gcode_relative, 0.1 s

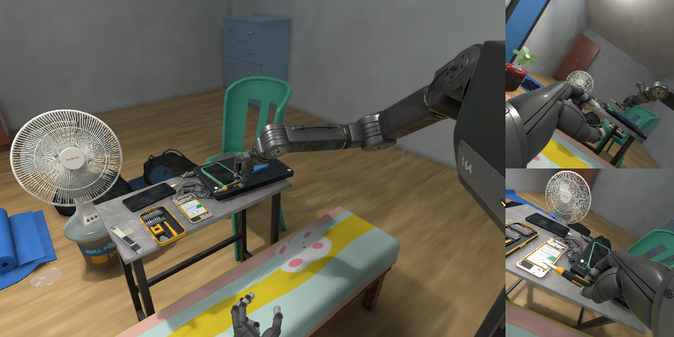R 555 -361 98, 20 13 -97, 63 -78 2, 2, tips 13 29 104, 15 50 106, 5 38 52, -8 35 48, -18 35 43. L 447 35 79, -13 -99 -11, -96 15 -23, 42, tips 13 -11 105, 20 -64 105, 5 -67 105, -8 -34 56, -18 -32 50. Camera 416 414 602, 11 -86 -50, -99 -12 0

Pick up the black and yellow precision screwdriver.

T1 G91 G1 X-0.8 Y20.7 Z8.8 A1.0 B-2.6 C0.7 S0.0
T2 G91 G1 X2.5 Y-5.4 Z4.4 A1.6 B-3.4 C0.9 S36.8
T2 M100 (thumb) -0.1 -1.6 0.0
T2 M100 (middle) 0.0 2.5 0.1
